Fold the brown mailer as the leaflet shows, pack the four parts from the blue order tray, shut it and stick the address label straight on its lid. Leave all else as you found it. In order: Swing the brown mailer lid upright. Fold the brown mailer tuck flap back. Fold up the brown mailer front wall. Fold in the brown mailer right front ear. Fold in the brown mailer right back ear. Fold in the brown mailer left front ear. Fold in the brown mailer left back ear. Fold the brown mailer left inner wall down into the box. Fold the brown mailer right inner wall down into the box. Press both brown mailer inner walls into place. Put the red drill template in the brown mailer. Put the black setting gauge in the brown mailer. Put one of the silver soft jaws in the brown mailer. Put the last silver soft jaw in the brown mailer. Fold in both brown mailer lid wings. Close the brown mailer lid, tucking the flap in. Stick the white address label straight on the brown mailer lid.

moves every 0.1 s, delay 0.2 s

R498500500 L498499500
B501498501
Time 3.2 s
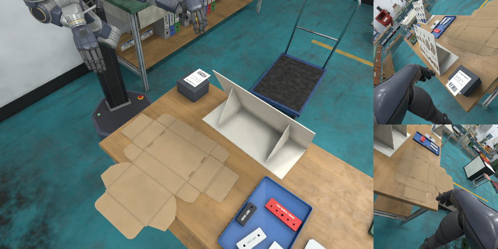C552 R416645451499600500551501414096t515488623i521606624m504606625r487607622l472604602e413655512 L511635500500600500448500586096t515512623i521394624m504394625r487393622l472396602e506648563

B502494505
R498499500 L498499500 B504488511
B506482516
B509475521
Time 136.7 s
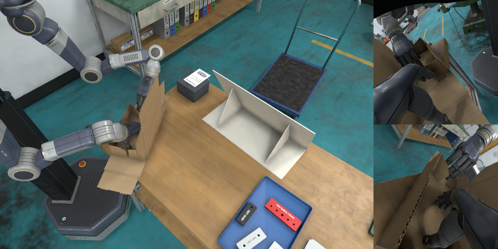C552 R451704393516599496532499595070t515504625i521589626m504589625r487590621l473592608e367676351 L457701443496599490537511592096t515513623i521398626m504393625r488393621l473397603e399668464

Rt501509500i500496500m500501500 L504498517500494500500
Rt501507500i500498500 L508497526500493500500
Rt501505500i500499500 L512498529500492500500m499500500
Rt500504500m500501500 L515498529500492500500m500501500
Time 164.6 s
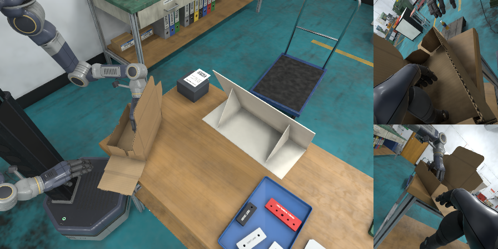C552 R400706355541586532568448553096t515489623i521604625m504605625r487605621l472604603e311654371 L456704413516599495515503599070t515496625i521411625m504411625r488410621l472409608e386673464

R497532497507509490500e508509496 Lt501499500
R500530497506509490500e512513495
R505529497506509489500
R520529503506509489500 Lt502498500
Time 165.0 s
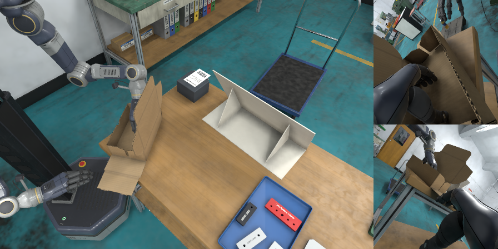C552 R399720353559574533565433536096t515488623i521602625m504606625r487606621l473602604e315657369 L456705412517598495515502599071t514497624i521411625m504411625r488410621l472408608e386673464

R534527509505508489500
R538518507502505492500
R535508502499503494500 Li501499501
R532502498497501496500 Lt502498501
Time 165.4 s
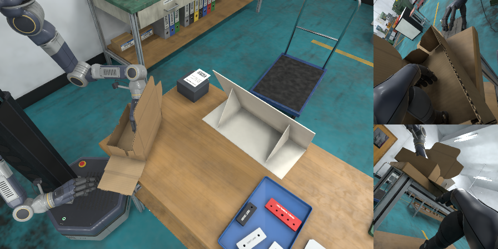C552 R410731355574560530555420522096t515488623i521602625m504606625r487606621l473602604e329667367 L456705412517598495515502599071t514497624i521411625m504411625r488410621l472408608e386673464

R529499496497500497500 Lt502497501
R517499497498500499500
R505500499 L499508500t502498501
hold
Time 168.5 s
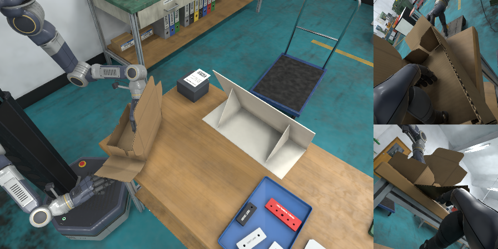C552 R427713352565563542548423542096t515488623i521603625m504606625r487606621l472603603e332670361 L456705412517598495515502599070t514497624i521411625m504411625r488410621l472408608e386673464

R509478502496486504500m500501500
R509479503496486504500
R509480505495487505500
R509483506495488504500m500502499
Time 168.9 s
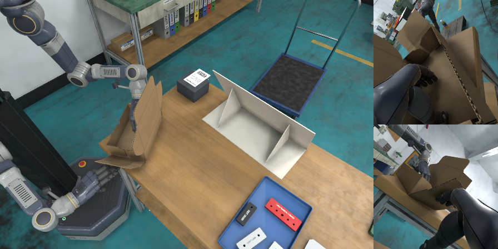C552 R430704353550570551542429556096t515488623i521602625m504605626r487606621l472603603e340673357 L456705412517598495515503599070t514497624i521411626m504411625r488410621l472408608e386673464

R505490504497492502500i501506498m500502499
Ri501507498m500501500
hold
Ri501506498m500499500
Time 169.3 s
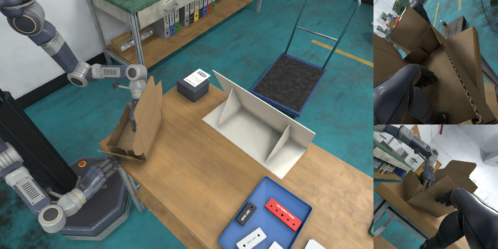C552 R432699354541574553538433564096t515488623i521603625m504607625r487606621l472603603e347675356 L456705412517598495515503599070t514497624i521411626m504411625r488410621l472408608e386673464

Rm500499500
Ri500505498
hold
hold
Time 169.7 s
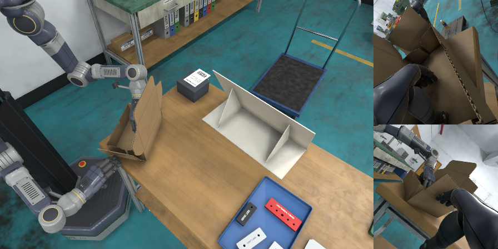C552 R432699354541574553538433564096t515488623i521607624m504606625r487606621l472603603e346675356 L456705412517598495515503599070t514497624i521411626m504411625r488410621l472408608e386673464

hold
hold
hold
Ri501503499
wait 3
Ri500502499
hold
Ri500501499
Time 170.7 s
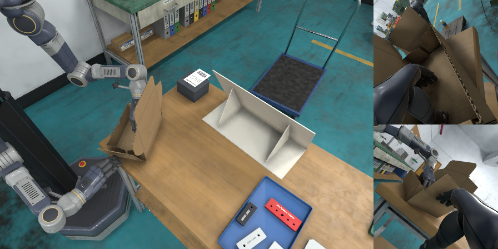C552 R432699354541574553538433564096t515488623i521607624m504606625r487606621l472603603e346675356 L456705412517598495515503599070t514497624i521411626m504411625r488410621l472408608e386673464

Ri500501500
hold
Ri500500501
hold
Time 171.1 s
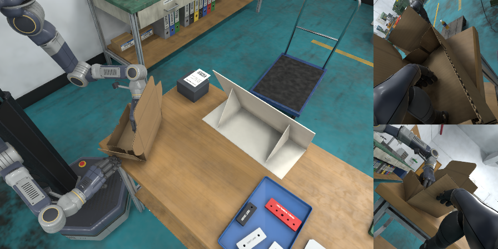C552 R432699354542574553538433564096t515488623i521607624m504606625r487606621l472603603e346675356 L456705412517598495515503599070t514497624i521411626m504411625r488410621l472408608e386673464

hold
hold
hold
hold
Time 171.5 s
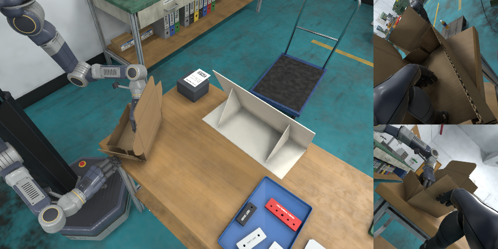C552 R432699354542574553538433564096t515488623i521605625m504606625r487606621l472603603e347675356 L456705412517598495515503599070t514497624i521411626m504411625r488410621l472408608e386673464

hold
hold
Ri500503499
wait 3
Ri501502499
hold
hold
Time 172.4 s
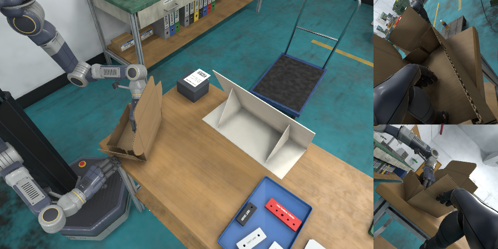C552 R432699354541574553538433564096t515488623i521606624m504606625r487606621l472603603e346675356 L456705412517598495515503599070t514497624i521411626m504411625r488410621l472408608e386673464

hold
Ri500505498
hold
Ri500506498
hold
Ri500506498
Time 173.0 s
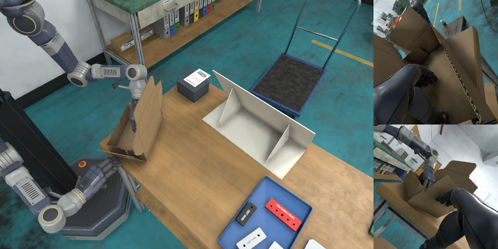C552 R432699354541574553538433564096t515488623i521604625m504606625r487606621l472603603e346675356 L456705412517598495515503599070t514497624i521411626m504411625r488410621l472408608e386673464

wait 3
Ri501502499
hold
Ri501502499
hold
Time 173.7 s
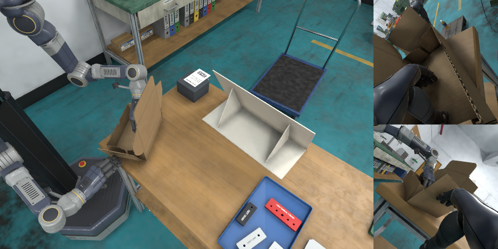C552 R432699354541574553538433564096t515488623i521607624m504606625r487606621l472603603e346675356 L456705412517598495515503599070t514497624i521411626m504411625r488410621l472408608e386673464

Ri500503499
hold
hold
hold
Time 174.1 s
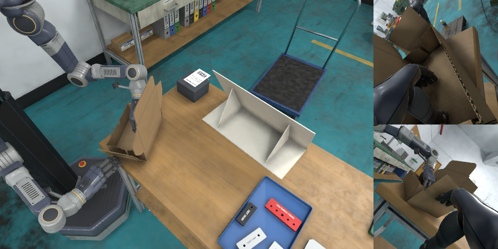C552 R432699354542574553538433564096t515488623i521606624m504606625r487606621l472603603e346675356 L456705412517598495515503599070t514497624i521411626m504411625r488410621l472408608e386673464

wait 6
Ri500501499
Ri500501500
hold
hold
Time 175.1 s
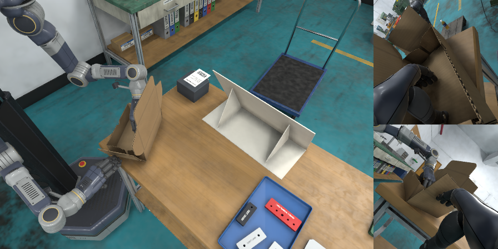C552 R432699354541574553538433564096t515488623i521606624m504606625r487606621l472603603e346675356 L456705412517598495515503599070t514497624i521411626m504411625r488410621l472408608e386673464

Ri500501500
hold
hold
hold
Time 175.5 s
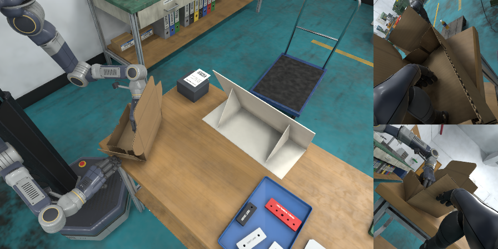C552 R432699354541574553538433564096t515488623i521606624m504606625r487606621l472603603e346675356 L456705412517598495515503599070t514497624i521411626m504411625r488410621l472408608e386673464

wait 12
Ri500501500
hold
hold
hold
hold
hold
hold
hold
hold
hold
R505492505497496502500
R509485511495491503500
R510484514495490503500
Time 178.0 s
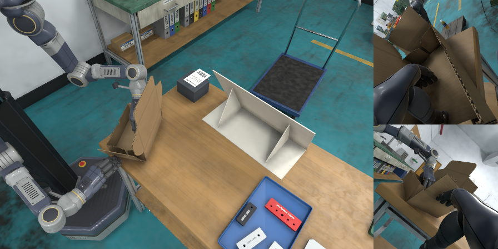C552 R432698355539575553537435566096t515488623i521605624m504606625r487606621l472603603e348675355 L456705412517598495515503599070t514497624i521411626m504411625r488410621l472408608e386673464

R509487514495490502500t500501501i501500500m500499500r500499500l499500500
R509489515495491502500
R509492516496492502500t500504501i500497501m500495500r500496500l500498501
R509494517497494501500m500496500
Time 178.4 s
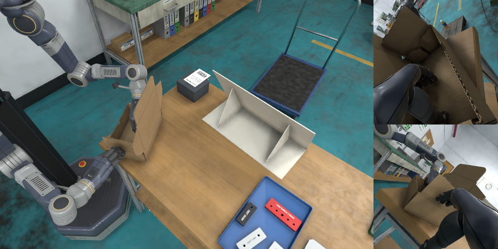C552 R436692361528581552529441576096t515488623i521604625m504606625r487605621l472602604e356676354 L456705412517598495515503599070t514497624i521411626m504411625r488410621l472408608e386673464

R508495518498496501500t500506501i499496501m500496500r500495500l500498501
R508496520498497501500t500505501i499501500m500499500r500496500
R507498521498497500500t500512502i500498500m500497500
R504500514499498500500t500518502i500494500m500496500
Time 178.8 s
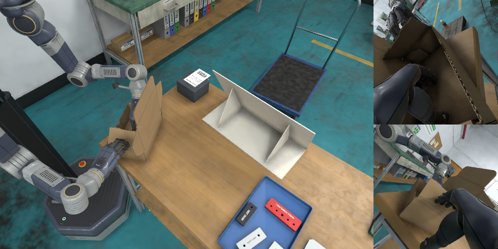C552 R440690368523583551524445580090t515495624i521597627m504601625r487600621l473598606e361676354 L456705412517598495515503599070t514497624i521412626m504411625r488410621l472408608e386673464

R501501505t500517502i500492501m500495501
Rt500492498i501503498m500499500
Rt500486498
R500502501499500500500t500491498i501501499m500496500r500494500l500497501
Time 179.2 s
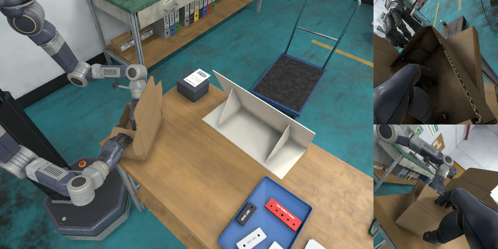C552 R441689372522583551522445581072t515509626i520595626m504597626r487599621l473598606e361676354 L456705412517598495515503599070t514496624i521411626m504411625r488410621l472408608e386673464

R502503508496500501500i500499500m500499500
R505504516492499502500t500512501i499493501m500496500r500494500l500497502
R505505517491498503500t501525500i499486501m500493500r500496501l499499501
R504505514491498503500t501528498i500484501m500491500r500496501l499499501
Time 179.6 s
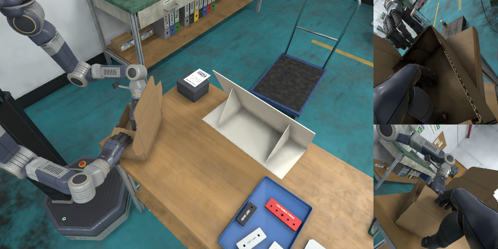C552 R442690375520586546522450584078t515502625i521595625m504595625r487593621l473592608e361676354 L456705412517598495515503599070t514497624i521411626m504411625r488410621l472408608e386673464

R503507509489499503500t502530494i500482499m500489499r500495500l500496501
R502508506487499503500t502525492i500479497m500485499r500492500l500492501
R501508505486499503500t499484500i500500499m500496500l500496500
R501510507485498503500t498482502i501502500m500497501r500492500l499495500
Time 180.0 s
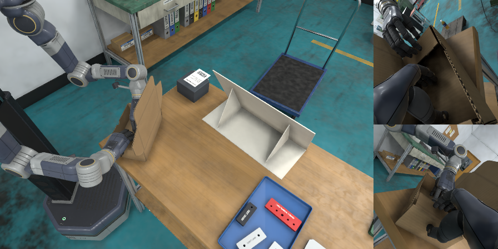C552 R443693378515594532523466591036t516528623i521577625m504582624r487587622l473588609e363676354 L456705412517598495515503599070t514497624i521411626m504411625r488410621l472408608e386673464

R502514507485499504500t498480502l500496500
R501515503485500503500t500499500i500501500m500500501l500496500
R500515500486501503500t501511499i500496500m500499500r500495500l500494500
R499515498488501502500t501513499
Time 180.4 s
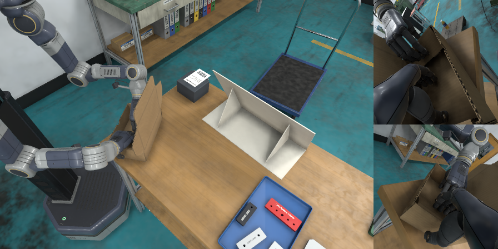C552 R443699379509599510523488597054t514511624i521580625m504580625r488579622l472582609e366676354 L456705413517598495515503599070t514496624i521411626m504411625r488410621l472408608e386673464

R499515498489500502500i500496500
R499514499491500502500t500505500i500496500m500498500r500497500l500497500
R499508500495501501500t500503500i500496500m500497500r500497500
R499506498t500503500i500496500r500497500l500497500
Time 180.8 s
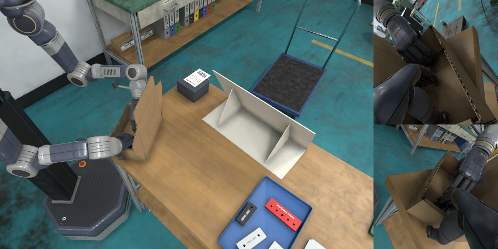C552 R443704378506600494523504597039t515524623i521577625m504579625r488575622l472577609e366676354 L456705413517598495515503599070t514496624i521411626m504411625r488410621l472408608e386673464

Rt500503500m500497500r500499500l500497500
Rt500505500i500495500r500499500
Rt500506499i500494500m500497500r500498500
R499506496500500501500t501507498i500493499m500497499l500498500
R500505495501500500500t501509498i500491499m500496499
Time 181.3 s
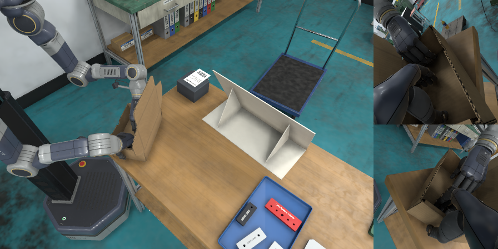C552 R443704379506600493524505597036t515525624i521576625m504576625r487573622l472573609e366676354 L456705413517598495515503599070t514496624i521411626m504411625r488410621l472408608e386673464

R500504494502500500500t501509498i500490499r500497499
R500503494503500500500t500509498m500497499r500497499
R500502496503499499500t500509498i499492499m500496499l500499500
R500502496503499499500t500509498i499490499l500498500
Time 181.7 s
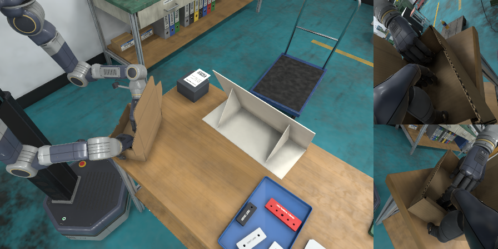C552 R443704377506600498524501597028t516530623i521573625m504573625r487572621l472571609e366676354 L456705413517598495515503599070t514496624i521411626m504411625r488410621l472408608e386673464

R500501496504500499500t500509497i499489498m500495499
R500501496504500499500t500510497i500489498m500495499r500498500l500498500
R500501495505500499500t500511497i500488497m500494499r500497500
R500501495505500499500t500511497i500487497m500493499
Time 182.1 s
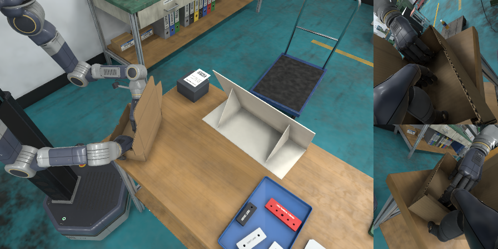C552 R443704377508600503523495597025t516533622i521572625m504572625r487571621l472569609e365676354 L456705413517598495515503599070t514496624i521411626m504411625r488410621l472408608e386673464

R500501495505500499500t500512497i499486497r501496499
R500500495505501499500t500513496i499485496m500492498r501495499l500499500
R500500495504501499500t500513496i499484496m500491498
Rt500514495i500483496m500491497r500495499l500498500
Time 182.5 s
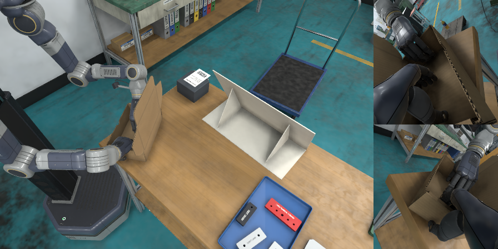C552 R443705376509599511522488597021t516535622i521571625m504571625r488571622l472569609e364676354 L456705413517598495515503599070t514496624i521410626m504411625r488410621l472408608e386673464

Rt500514495m500492497r500495499l500498500
Rt501515495i500485496m500492498l500498500
Rt501516494i499485495r500496499l500498500
Rt501517493i499484495m501493498r500496499l500498500
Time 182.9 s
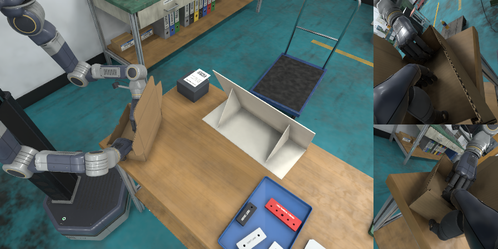C552 R443705376510599512522486596015t516537622i521566625m504567624r488567621l472567609e364676353 L456705413517598495515503599070t514496624i521411626m504411625r488410621l472408608e386673464

Rt501519493i499484495m501492498r500496499l500498500
hold
Rt501520492i499485495m500493498r500496499l501498500
Rt501521491i499485495m500493498l500497500
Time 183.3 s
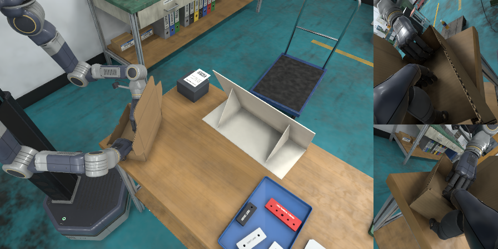C552 R443705375510599512523486596008t516540621i521562624m505563624r488564621l472565609e363676353 L456705412517598495515503599070t514496624i521411626m504411625r488410621l472408608e386673464

Rt501521490i499485494r500497500
Rt502522489i500484494m500493497
Rt502524488i500483494l501498499
Rt502525488m500493497r500497499l501497499
Rl501498500
Rl500499500
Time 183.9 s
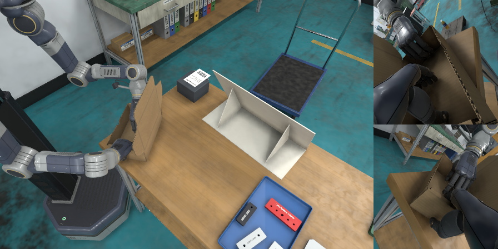C552 R443705375510599512523486596004t516541622i521559624m504560624r487561621l473563609e364676353 L456705412517598495515503599070t514497624i521411626m504411625r488410621l472408608e386673464

hold
R501500502500500500500
R501500502498500500500
R501501502496500500500
R501502502496500501500
R501503502496500501500
R501504502495500501500
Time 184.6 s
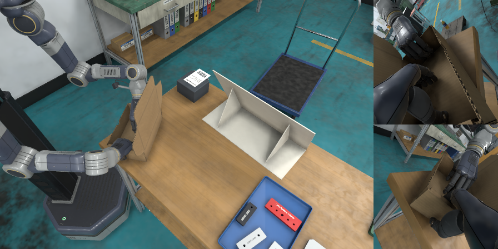C552 R443705375509599508523490597004t516541622i521559624m504560624r487561621l473562609e364676354 L456705412517598495515503599070t514497624i521411626m504411625r488410621l472408608e386673464

R501505502496501501500t500520490i499486494m500495498
Rt499514494i499489496m500497499r500499500
R501504501499500500500t499508497i500494498m500499500
Rt500503499i500499500r501500500
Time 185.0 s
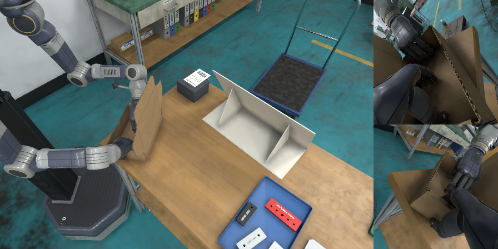C552 R443705375508600503524495597004t516541622i521559624m504560624r487561620l473562609e365676354 L456705412517598495515503599070t514496624i521411626m504411625r488410621l472408608e386673464

Rt501500500i500502501m500501500r500501500l500501500
Rt500499500i500503501m500503500r500503500l500503500
R500503500t500498500i500505501m500504500r499504500l500505500
Rm500502500r500501500
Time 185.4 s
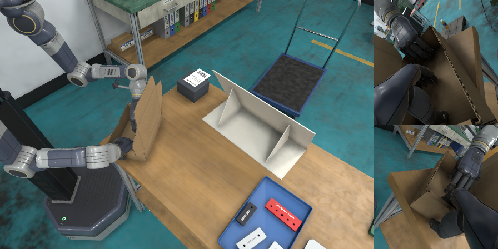C552 R443705375508600503523496597007t516538623i521559624m504561624r488561621l473562609e365676354 L456705412517598495515503599070t514496624i521411626m504411625r488410621l472408608e386673464

Ri500505501m500499500l500502500
R500503500i500506501m500499500r500499500
Ri500507501
hold
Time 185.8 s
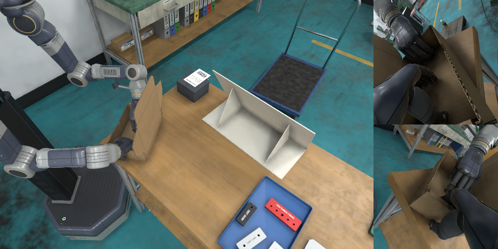C552 R443705375508600503523496597010t516537623i521560623m504563624r488563621l473567609e365676354 L456705412517598495515503599070t514496624i521411626m504411625r488410621l472408608e386673464

Ri500507502
Ri501507502
Rt500491500i501514502m500506500r500506500l500506500 L499503501t501494501i500502500m500502500r500501500l500502501
R501501501t500488501i501518502m500508500r500508501l500507500 L499488500t501489501i500504500m500503500
R500500502t499489501i500520502m500507501 L499471500t502484500i500507500m500506500r500503500l500503501
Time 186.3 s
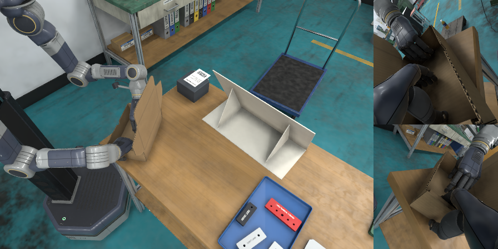C552 R443705375508600503524496597013t516535623i521562623m504564624r487564621l473568609e365676354 L456705413517598495515502599070t514496624i521411626m504412625r488410621l472409608e386673464

R499498502499500500500t499493501i500516501 L497460502t502480498i500510500m500507499
R498496502i500510501r500502500 L494461506t500504500i500501500m500501500r500503500l499500500
R498494501499500500500t500498501i500499501 L492465513r500502500l499499499
R499494501i500490500m500501500 L490470519499499500500l500500499
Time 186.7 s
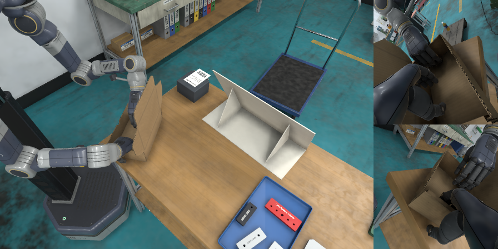C552 R443704375507600502524497597038t515524624i521583625m504571625r487571621l473573609e365676354 L455690414516599495515503599044t516478624i521420626m504418625r488413621l473412610e390672465

R499494501499500500500i500488499 L488479523498496502500
R499495501i500492499 L488485524497495503500
L487488526496494503500l499498499
L486489528496494503500l499497499
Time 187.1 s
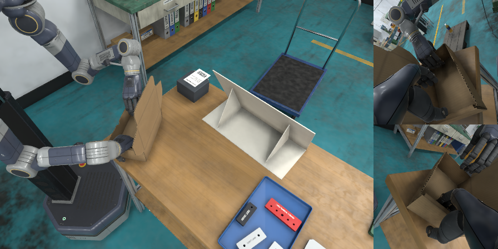C552 R443702376507600500524498597034t515523625i521572625m504572625r487572621l473573609e366676354 L451680423515599492510506599059t515490625i521416626m504416625r488415621l474416611e388672467

L485490530497494503500
L485491532497494503500
L485493533497494503500
L486494533497495503500e491500512
